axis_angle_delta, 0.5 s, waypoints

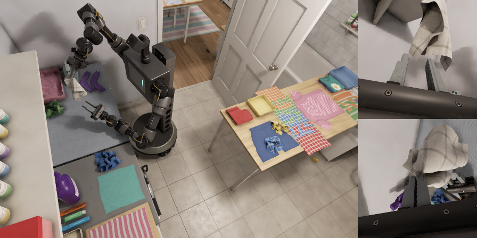R 526 -94 1290, 62 3 -78, -75 -25 -61, 2. L 534 -29 1078, 45 -68 58, -83 -55 0, 32. Base. Camera 675 984 2238, -42 -38 -83, -77 64 9

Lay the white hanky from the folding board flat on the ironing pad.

right position: 0.0 0.0 0.0; gripper: 0.3
left position: 2.5 -3.0 1.1; rotation: -0.25 -0.06 0.97 1.7
base: 0.0 0.0 0.0
